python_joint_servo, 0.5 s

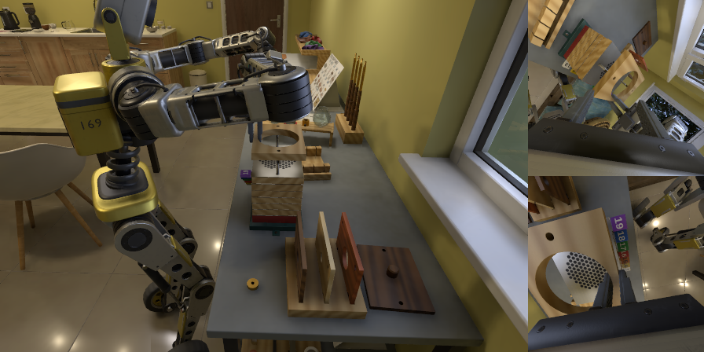R joints 107 45 -98 125 -78 87 19, 341 -140 270, 0 0 -100, -87 50 0, 13. L joints 90 25 -77 79 -54 75 55, 460 -27 357, -23 -69 -68, 13 -72 68, 75. Torso joints 436. Base. Camera -10 -851 653, 39 74 -55, 88 -47 0
right.servo_j([1.866, 0.784, -1.709, 2.184, -1.362, 1.514, 0.328])
right.gripper.move(0.013)
left.servo_j([1.577, 0.440, -1.341, 1.386, -0.946, 1.314, 0.964])
left.gripper.move(0.075)
torso.move(0.436)
base.move(0.000, 0.000, 0.000)

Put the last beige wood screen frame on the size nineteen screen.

right.servo_j([1.849, 0.783, -1.721, 2.191, -1.391, 1.500, 0.338])
right.gripper.move(0.000)
left.servo_j([1.577, 0.441, -1.341, 1.387, -0.946, 1.314, 0.964])
